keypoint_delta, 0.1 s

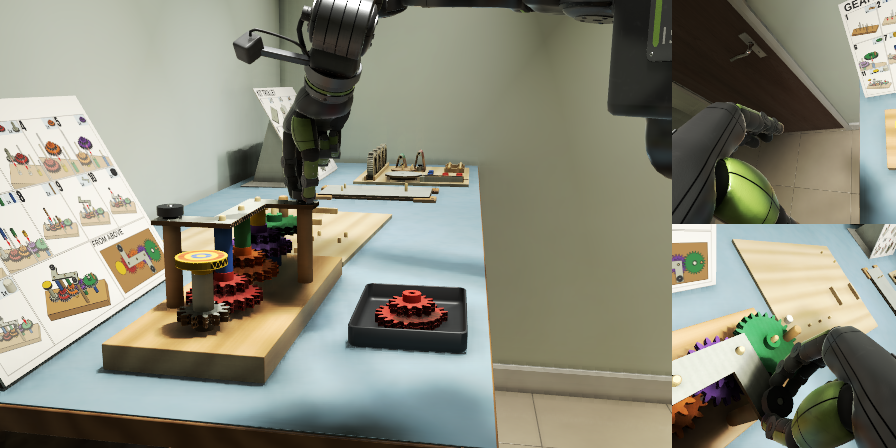R -40 136 876, -1 100 -1, -31 1 95, 22, tips 15 29 124, 24 65 125, 6 65 125, -10 43 56, -22 42 51. L 32 -164 588, 0 100 0, 93 0 36, 96, tips 15 12 123, 21 -106 124, 4 -106 125, -13 -107 122, -28 -104 102. Base. Camera 1108, 0 20 98, 100 0 0

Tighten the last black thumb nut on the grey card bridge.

R499501499491500514511500488t503516496i499494498m499493497r500500500l501500500 L500500500 B500500500
